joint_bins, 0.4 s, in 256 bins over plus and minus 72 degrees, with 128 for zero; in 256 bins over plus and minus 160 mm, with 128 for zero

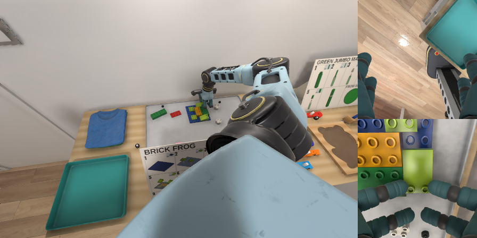R joints 30 77 -63 68 90 -57 25, 362 -584 22, -1 -1 -100, 79 -61 0, 20, tips 19 -17 109, 19 19 108, -19 12 106, -19 -11 106. L joints 78 64 -54 100 -91 115 -56, 455 342 369, 0 0 -100, 0 -100 0, 112, tips 19 66 131, 19 -66 131, -19 -66 131, -19 66 131. Torso joints 728. Base. Head -48 55. Camera 99 -52 678, 38 -43 -82, -74 -67 0

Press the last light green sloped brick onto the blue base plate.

128 130 128 131 128 128 129 40 128 124 129 128 135 131 128 128 128 128 127 129 128 129 128 129 128 128 128 255 128 128 128 128 128 128 128 128 128 128 128 128 128 128 128 128 128 128
